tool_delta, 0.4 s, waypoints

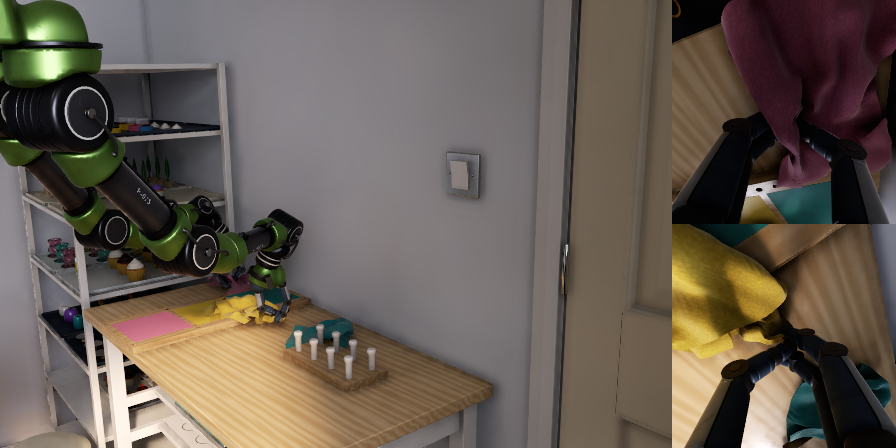R -159 578 1587, 20 96 18, 95 -23 20, 0, tips 0 5 140, 12 6 149, -12 -7 141. L -340 585 1900, 0 100 -1, 97 0 25, 0, tips 0 13 143, 12 2 144, -12 2 144. Base. Camera 1383, -1 21 98, 100 3 0

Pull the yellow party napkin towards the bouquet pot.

R487504501499497502500t500521485i500468480m500485490 L508497499500501499500t500473484i500520487m500520487 B500500500
